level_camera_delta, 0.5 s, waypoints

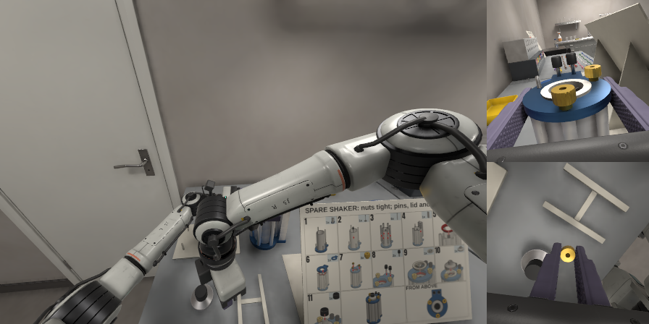R -45 472 191, 1 100 0, 49 0 -87, 20. L 96 374 398, 100 0 1, 1 0 -100, 100. Base. Camera 538, 0 48 88, 100 0 0

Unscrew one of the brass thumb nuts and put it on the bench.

R493546504500507501490 L500500500501500500490 B500500500
